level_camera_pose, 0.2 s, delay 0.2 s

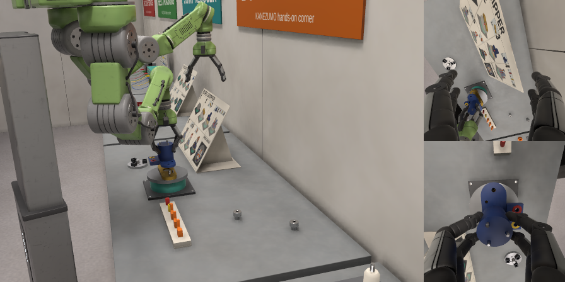R -185 489 1486, 0 100 -1, -97 0 -24, 37, tips 19 -26 145, 18 27 146, -18 27 145, -18 -26 145. L -35 283 1763, 0 100 0, 99 0 -12, 126, tips 18 74 147, 18 -74 147, -18 -74 147, -18 74 147. Base. Camera 645, -1 30 95, 100 3 0
R454622622500600499403500476037t500500500i500500500m500500500r500500500 L491571691500600500599500488126t500500500i500500500m500500500r500500500 B500500500

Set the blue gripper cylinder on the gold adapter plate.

R454625621499600500403499475023t499519493i501471489m501473489r501527490
